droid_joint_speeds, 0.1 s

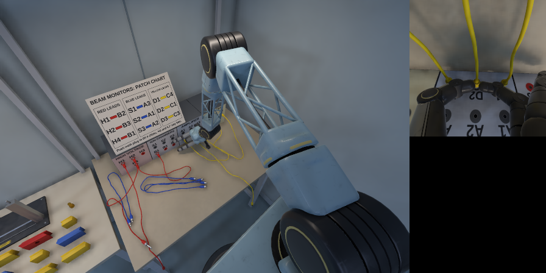R joints 20 74 -2 95 -28 -30 -77, 811 -236 44, 63 -2 -78, 5 100 2, 6, tips 0 -17 159, 30 124 158, 0 12 159, -30 131 151. Torso joints 816. Camera 142 217 952, 51 -42 -75, -64 -77 0

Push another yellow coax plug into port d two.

[0.00, 0.00, 0.00, 0.00, 0.00, 0.00, 0.00, 1.00, 0.000, 0.000, 0.000, 0.000, 0.000, 0.000, 0.000, 0.000, 0.000, 0.000, 0.000, 0.000, 0.000]
